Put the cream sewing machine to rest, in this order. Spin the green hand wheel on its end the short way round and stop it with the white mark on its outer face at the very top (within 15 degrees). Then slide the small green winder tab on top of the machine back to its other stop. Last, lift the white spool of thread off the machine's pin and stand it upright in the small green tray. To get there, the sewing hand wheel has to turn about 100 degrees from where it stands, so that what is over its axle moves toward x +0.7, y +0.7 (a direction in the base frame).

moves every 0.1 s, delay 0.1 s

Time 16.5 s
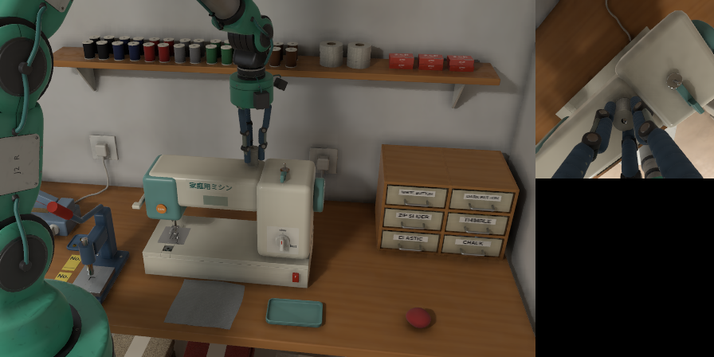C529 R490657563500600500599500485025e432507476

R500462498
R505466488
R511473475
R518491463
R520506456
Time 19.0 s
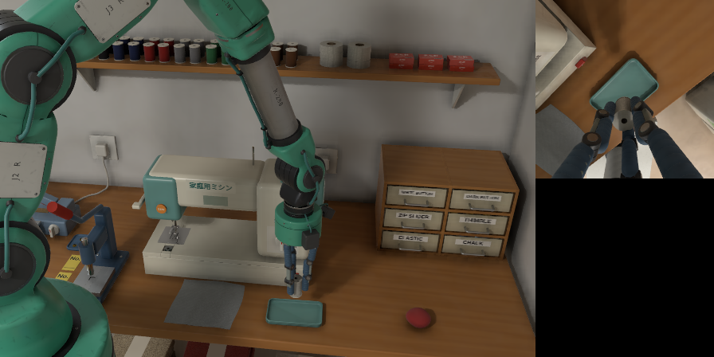C529 R514715506499600500599501485026e467528473

hold
hold
R500511500
R500522499
R499527499
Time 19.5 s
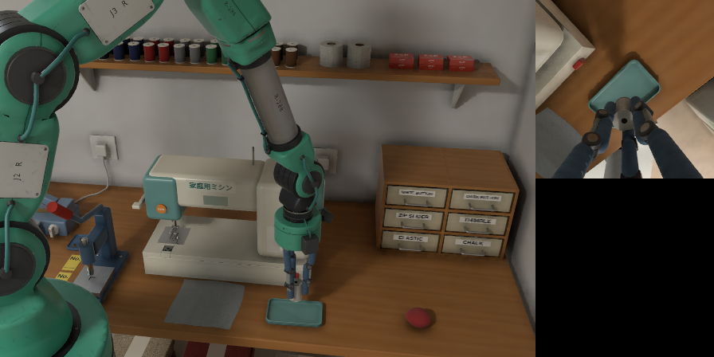C529 R514719506500600500599500485026e469531475

R499523500
R499517500
R500512500
R500505500
hold
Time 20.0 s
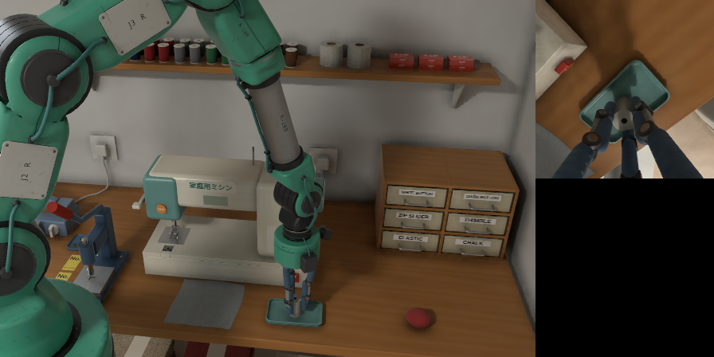C529 R514728506500600500599500485026e473537477

hold
R500501500500500500530
hold
hold
hold
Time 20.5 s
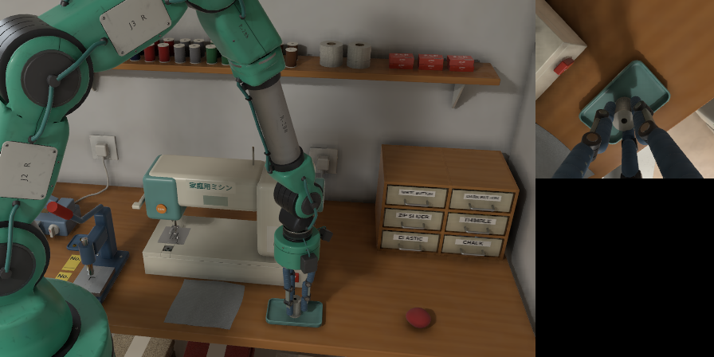C529 R514729506499600500599501485040e473537478

hold
hold
R500498500
R500490500
R500481500
R500471500
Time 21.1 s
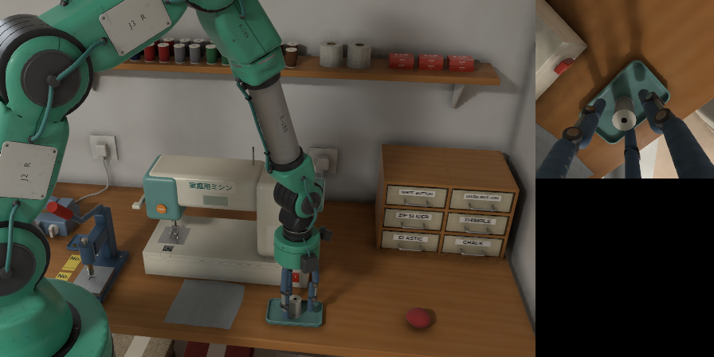C529 R514726506500600500599500485056e471534476

R500465500
R501461501
R501460500
R500465499
R500472500
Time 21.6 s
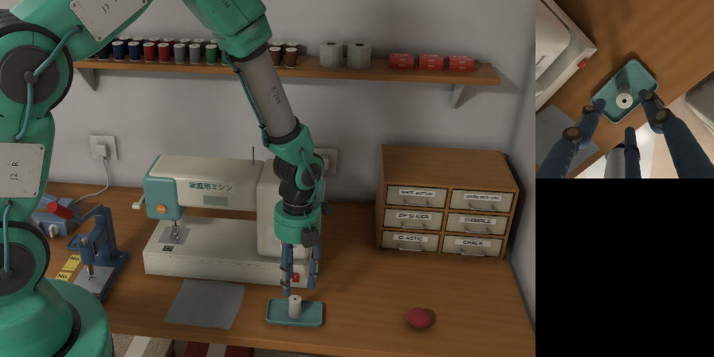C529 R514708506500600500599500485056e461522469

R500485500
R500495500
hold
hold
hold
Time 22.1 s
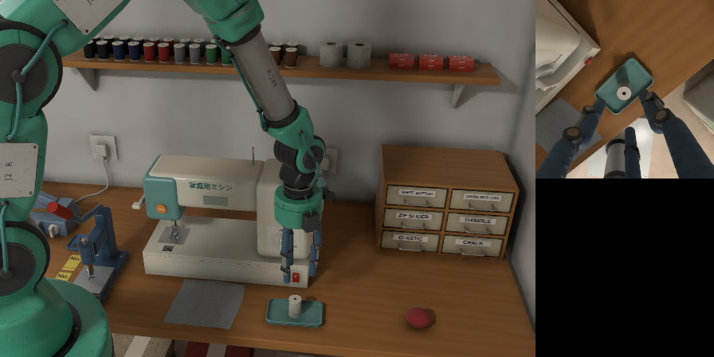C529 R514702506500600500599500485056e459520468

hold
hold
hold
hold
hold
hold
